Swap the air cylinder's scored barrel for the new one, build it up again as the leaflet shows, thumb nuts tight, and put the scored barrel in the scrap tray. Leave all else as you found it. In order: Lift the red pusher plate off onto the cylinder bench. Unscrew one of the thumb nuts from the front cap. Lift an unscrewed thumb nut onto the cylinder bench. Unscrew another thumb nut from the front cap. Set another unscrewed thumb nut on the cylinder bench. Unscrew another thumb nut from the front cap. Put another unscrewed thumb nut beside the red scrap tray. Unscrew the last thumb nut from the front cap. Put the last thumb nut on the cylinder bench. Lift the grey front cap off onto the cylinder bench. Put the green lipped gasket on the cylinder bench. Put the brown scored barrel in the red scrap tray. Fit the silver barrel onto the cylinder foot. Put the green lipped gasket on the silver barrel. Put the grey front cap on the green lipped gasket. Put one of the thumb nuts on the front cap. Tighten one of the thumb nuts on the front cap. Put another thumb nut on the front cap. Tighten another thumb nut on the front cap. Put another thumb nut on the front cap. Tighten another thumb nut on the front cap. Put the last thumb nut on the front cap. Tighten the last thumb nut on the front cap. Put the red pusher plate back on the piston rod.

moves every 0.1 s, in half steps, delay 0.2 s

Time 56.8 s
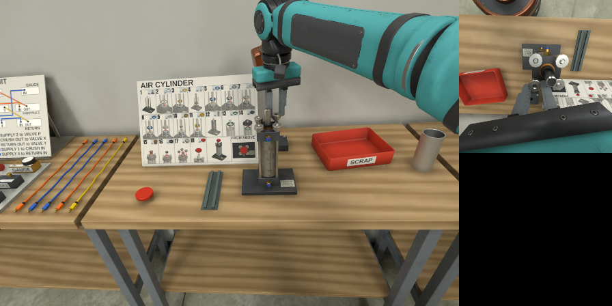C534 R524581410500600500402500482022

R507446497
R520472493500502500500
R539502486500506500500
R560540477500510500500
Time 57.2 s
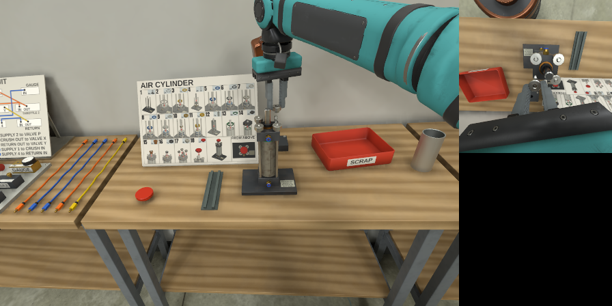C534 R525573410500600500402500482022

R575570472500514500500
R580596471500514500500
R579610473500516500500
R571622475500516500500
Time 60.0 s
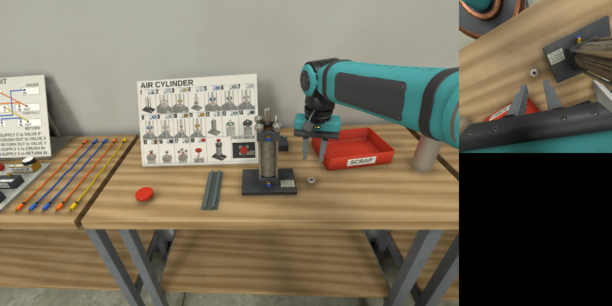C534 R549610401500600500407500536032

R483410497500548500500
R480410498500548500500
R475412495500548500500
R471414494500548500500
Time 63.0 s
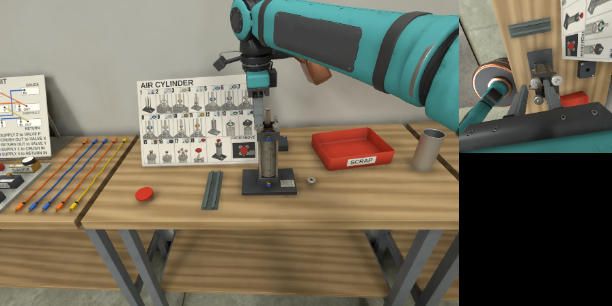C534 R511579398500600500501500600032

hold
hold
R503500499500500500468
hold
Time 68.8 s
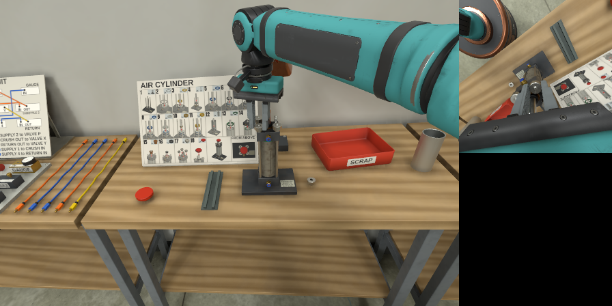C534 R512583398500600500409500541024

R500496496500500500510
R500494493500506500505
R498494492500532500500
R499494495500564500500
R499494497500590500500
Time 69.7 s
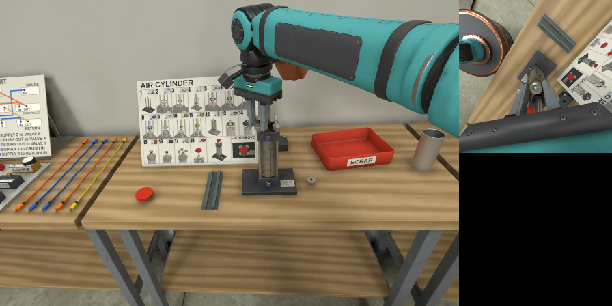C534 R511582398500600500439500580029

R500498500500606500500
R502498501500606500500
R502498501500592500496
R503498499500526500500
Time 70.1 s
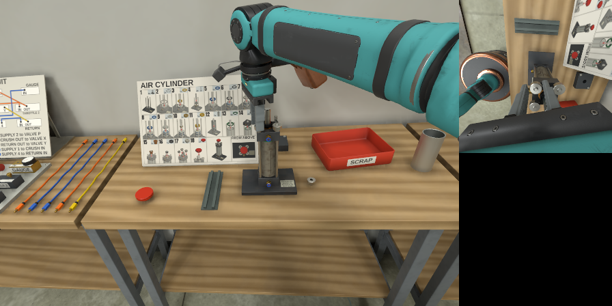C534 R511582398500600501494499600029

R502498497498450499494
R501498494498388499500
R501498494500360500500
R501498494500352500500
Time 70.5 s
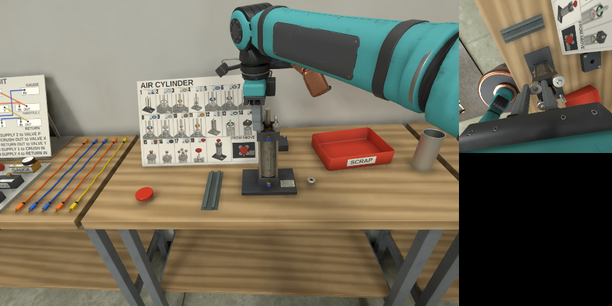C534 R511582398501600500504500600023

R504498493499352502494
R504498493500352500500
R506498494501352503500
R506498494502352501500
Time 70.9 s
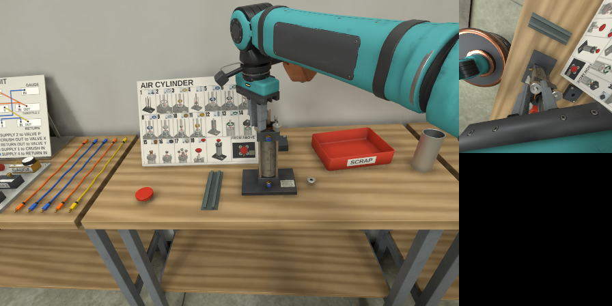C534 R511582398500600500430500571022

R505498496499364502490
R504498498500436500500
R502498497499524502510
R499498497500596500506
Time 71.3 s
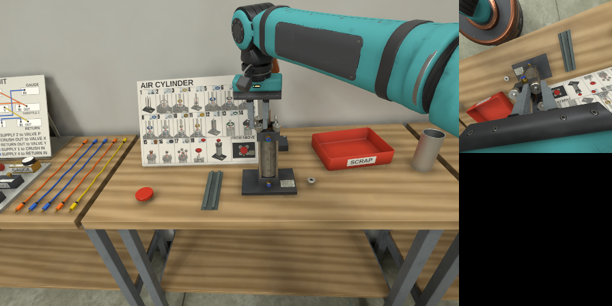C534 R512582397500600500400500500022

R498498499500632500500
R497498501500646500500
R496498502500648500500
R497498501500650500500
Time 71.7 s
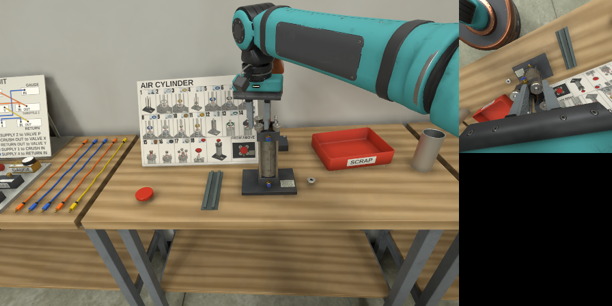C534 R512582397500600500411500545028

R499498502500650500500
R501498503500650500500
R501498503500642500497
R502498501498574499500
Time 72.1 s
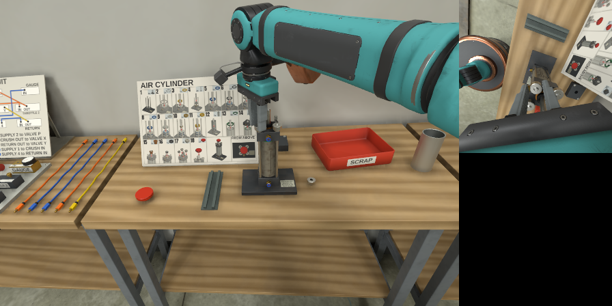C534 R511582398500600501474499596028

R501498498498484499493
R500498496498406499500
R501498494500366500500
R501498494500354500500
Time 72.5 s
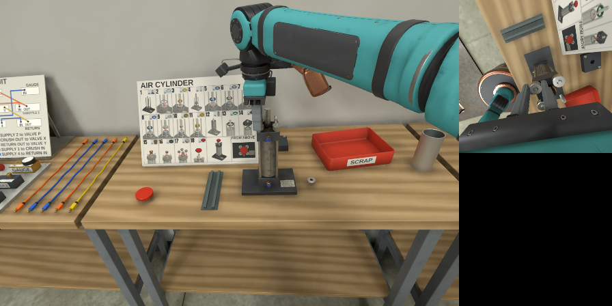C534 R511582398500600500507500600023

R504498493502352501494
R504498493502350501500
R506498494501350503500
R506498494500352500500
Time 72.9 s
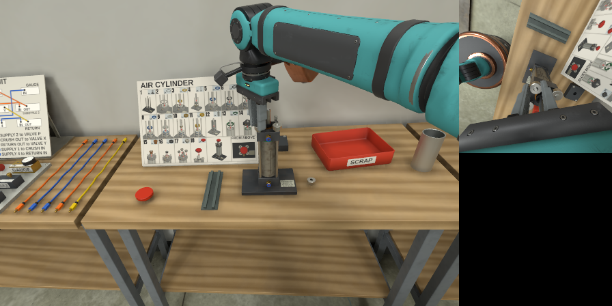C534 R511582398500600500433500574022

R507498497500358500490
R505498496500420500500
R502498497499508502510
R499498497499586502506
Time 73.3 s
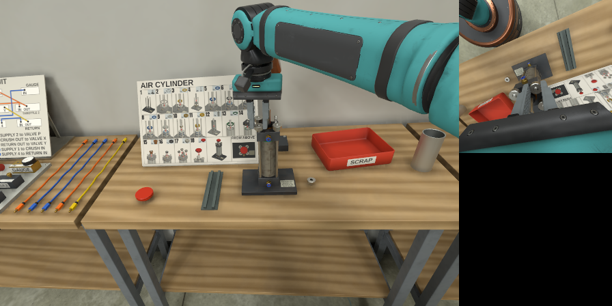C534 R512582397500600500400500503022

R498498499500628500500
R497498501500644500500
R497498501500648500500
R497498501500650500500
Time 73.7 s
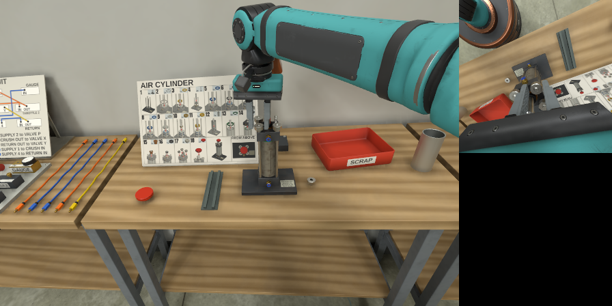C534 R512582397500600500409500542028

R499498502500650500500
R500498504498648499500
R500498504498648499497
R501498503498590499500
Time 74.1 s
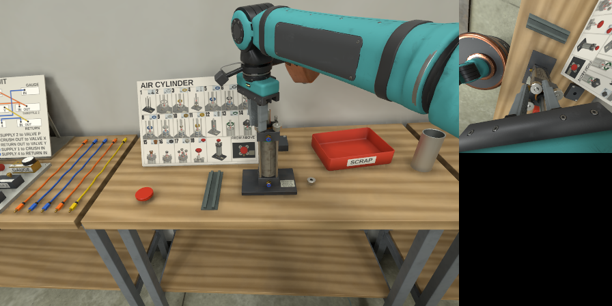C534 R511582398500600501470499595028

R501498498500502500490
R501498494500418500500
R501496494500372500500
R504498493500356500500
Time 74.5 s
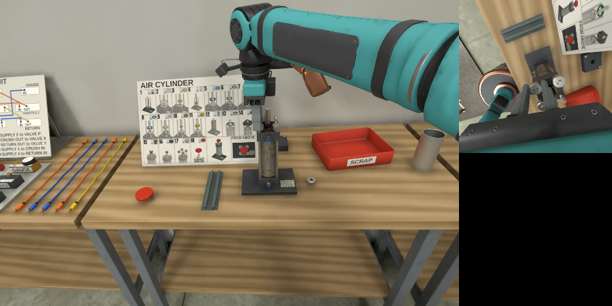C534 R511582398500600500510500600023

R504498493500352500494
R506498494500350500500
R506498494500350500500
R507498497500352500500
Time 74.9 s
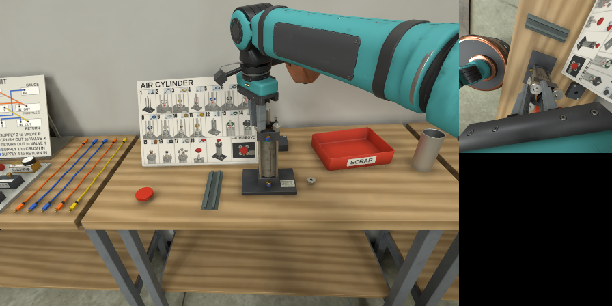C534 R511582398500600500436500577022

R507498497500356500500
R504498498500404500490
R502498497502490501500
R499498497502570501510
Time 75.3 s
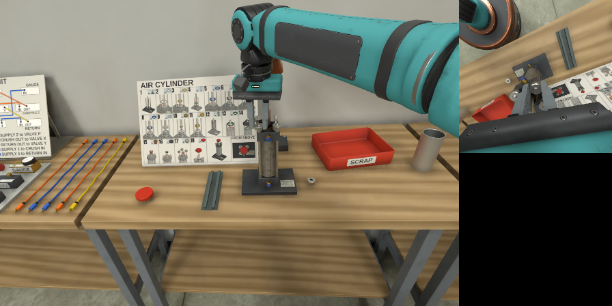C534 R512582397500600500400500506022

R498498499500620500506
R497498501500642500500
R497496501500648500500
R497498501500650500500
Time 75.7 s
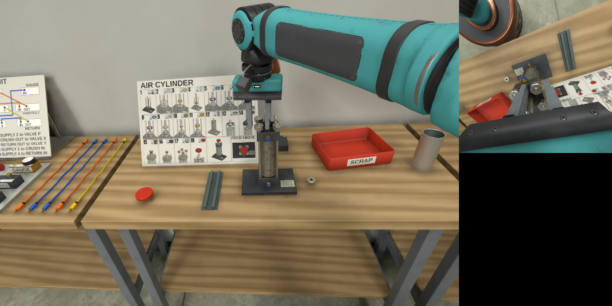C534 R512582397500600500407500538028

R499496502500648500500
R500498504500648500500
R500498504500648500500
R501498503500608500497
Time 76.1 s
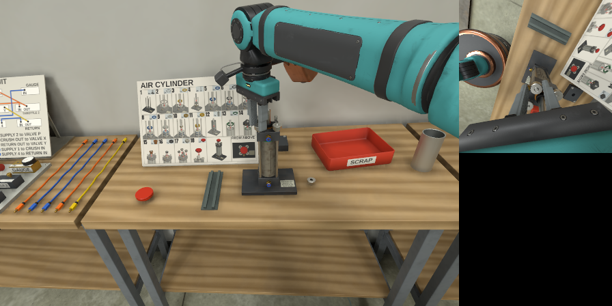C534 R511582398500600501466499594028

R501498498498520499500
R502498497497434501493
R501498494499380502500
R504498493500358500500
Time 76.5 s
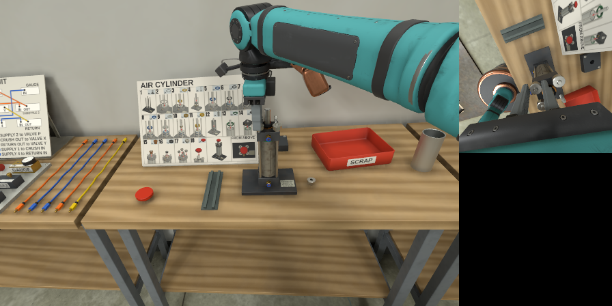C534 R511582398501600501512499599023

R504498493502352501500
R504498493502350501494
R506498494502350501500
R505498496502372501500
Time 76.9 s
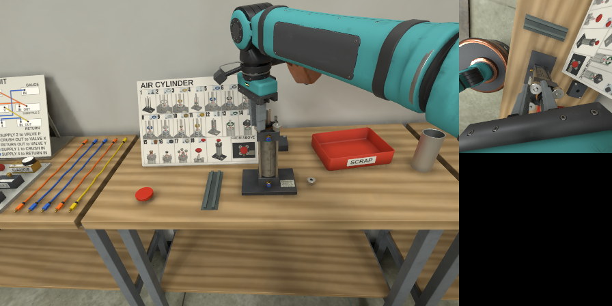C534 R511582398500600500440500580022

R505498496500416500500
hold
R502498497500486500500
hold
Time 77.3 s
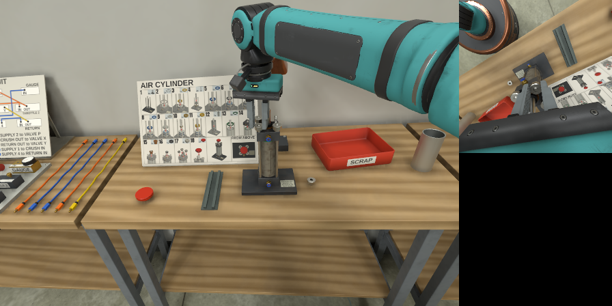C534 R512582397500600500404500527022

hold
R504498498500456500500
R504498498500422500490
R504498498500456500500
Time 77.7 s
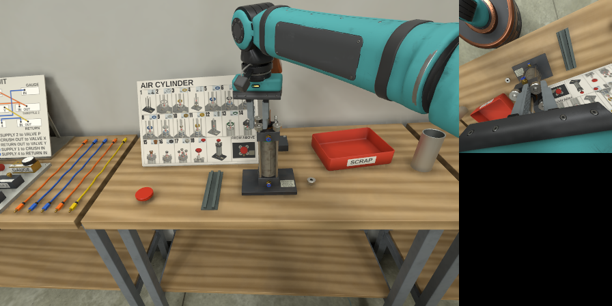C534 R512582397500600500403500523022

R501498498500530500510
R498498499500598500506
R498498499500632500500
R497498501500644500500
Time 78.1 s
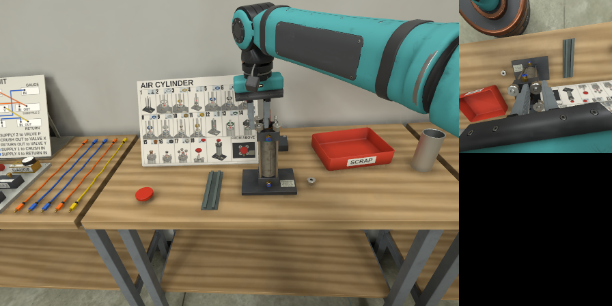C534 R512582397500600500400500509032

R497498501500648500500
R496498502500650500500
R498498503500650500500
R501498503500650500500
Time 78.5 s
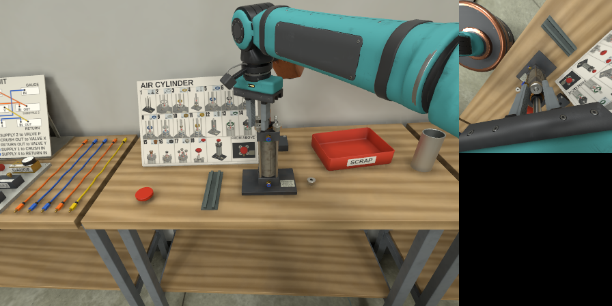C534 R511582398500600500437500577028

R501498503498642499497
R502498501498574499500
R501498498498484499493
R501498494500406500500
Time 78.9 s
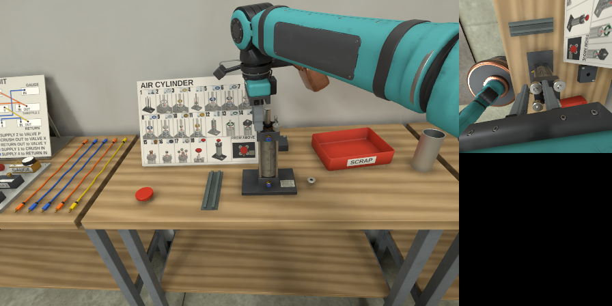C534 R511582398500600501513499599025

R501498494500366500500
R504498493500354500500
R504498493500352500492
R506498494502350501500
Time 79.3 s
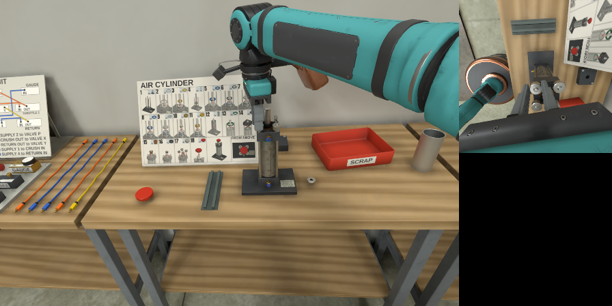C534 R511582398500600500469500595024

R506498494502350501500
R507498497502352501504
R507498497500358500508
R504498498499420502500
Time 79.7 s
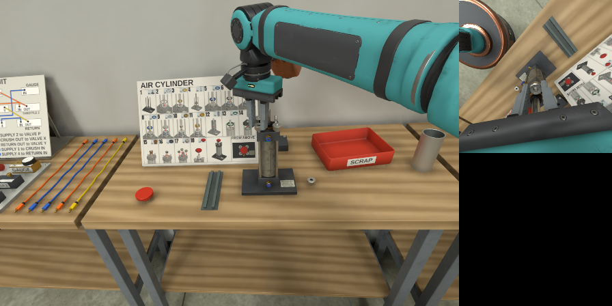C534 R511582397500600500409500541023

R502498497499508502510
R499498497499586502506
R498498499500628500500
R497498501500644500500
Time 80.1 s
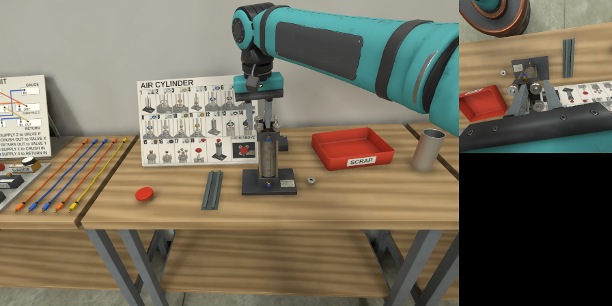C534 R512582397500600500400500506033

R496498502501648498500
R496498502500648500500
R498496503500648500500
R501498503500648500500
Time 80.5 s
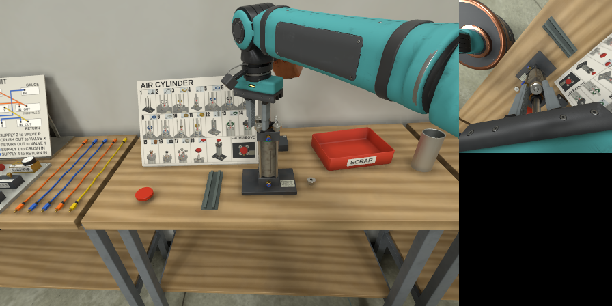C534 R511582398500600500434500575029

R501498503498648499496
R502498501498592499500
R501498498498502499494
R500498496500420500500
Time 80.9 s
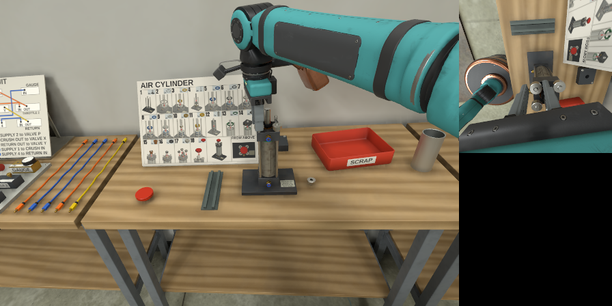C534 R511582398500600501510499600025

R501498494500372500492
R504498493500356500500
R504498493500350500500
R506498494500350500500
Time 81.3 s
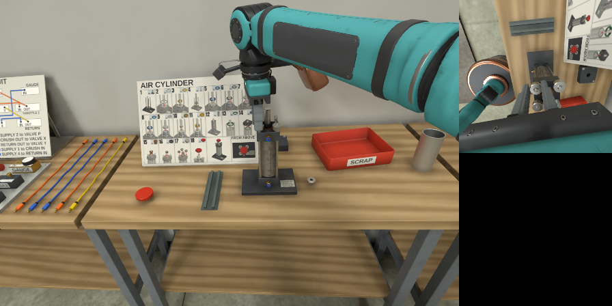C534 R511582398500600500473500596022

R506498494500350500500
R507498497500352500500
R507498497502354501500
R504498498502404501490
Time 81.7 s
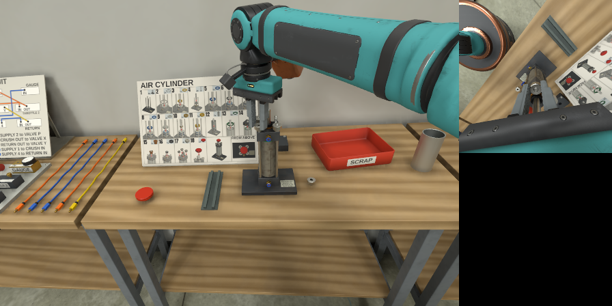C534 R511582397500600500410500544022

R501498498500490500500
R499498497499572502510
R498498499500622500506
R497498501500642500500
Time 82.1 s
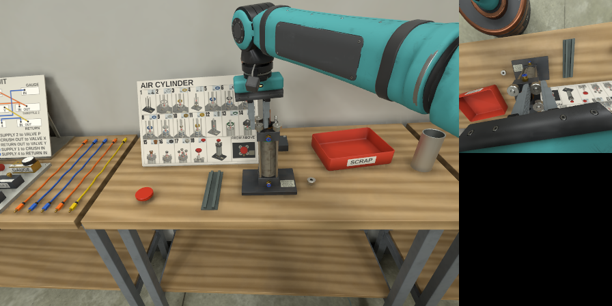C534 R512582397500600500400500504022

R497498501500648500500
R497498501500648500500
R499498502500648500500
R501496503500648500500
